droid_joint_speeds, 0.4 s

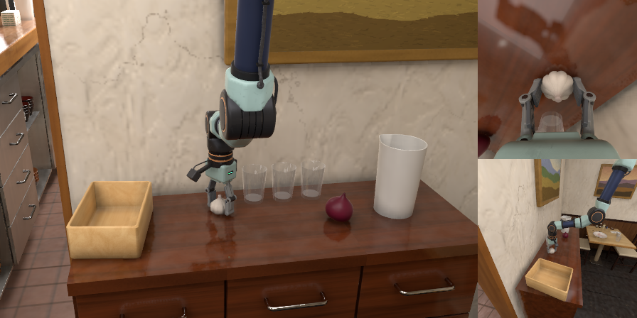R joints 10 4 70 0 -74 55, 342 -62 19, 0 0 -100, 91 42 0, 54. Torso joints 578. Base. Camera -746 340 649, 85 -35 -39, -38 -93 2

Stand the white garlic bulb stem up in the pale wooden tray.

[0.00, -0.06, 0.26, 0.00, -0.20, 0.00, 0.61, 0.000, 0.000, 0.000, 0.000]
